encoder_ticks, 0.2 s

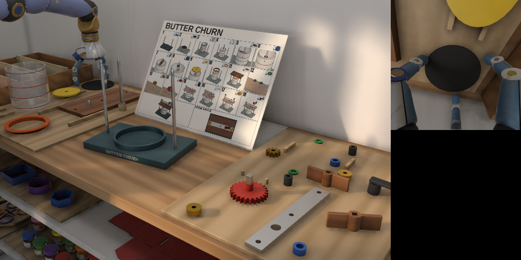R joints -4 76 19 33 -19 72 -63, 714 104 24, 3 1 -100, 22 97 2, 117, tips 0 -66 146, 58 33 147, -58 33 147. Torso joints 584. Base. Camera -223 -1147 475, 71 59 -39, 64 -77 -1
2004,2908,2263,2418,1832,2863,1333,117,0,-66,146,58,33,147,-58,33,147,584,0,0,2048

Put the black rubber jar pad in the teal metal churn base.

2006,2906,2269,2426,1831,2850,1312,117,0,-66,147,58,33,147,-57,33,147,584,0,0,2048
